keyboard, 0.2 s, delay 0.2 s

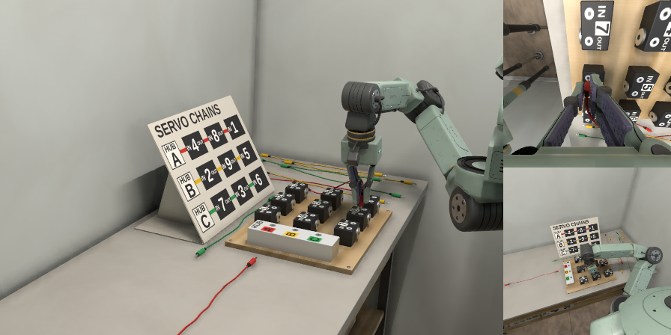R 281 502 1387, 12 99 12, -91 6 41, 9. Base. Camera 604, 1 30 95, 100 -3 0

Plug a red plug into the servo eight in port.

> f4 x4
